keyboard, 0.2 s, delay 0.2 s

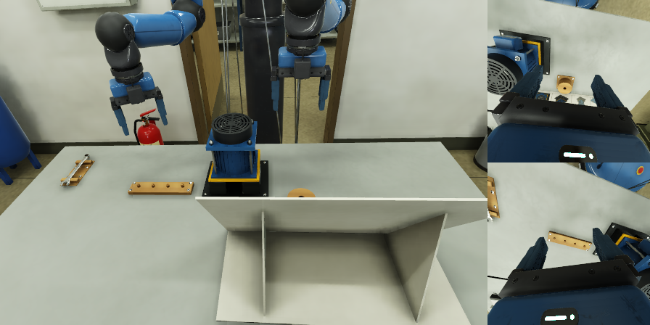R -279 371 638, 0 100 0, 91 0 41, 88. L 108 319 605, 0 100 0, 99 0 -10, 94. Camera 525, -4 63 78, 100 6 0

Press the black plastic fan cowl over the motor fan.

R> a1 r1 w2 z5 L> d26 f10 w2 e1
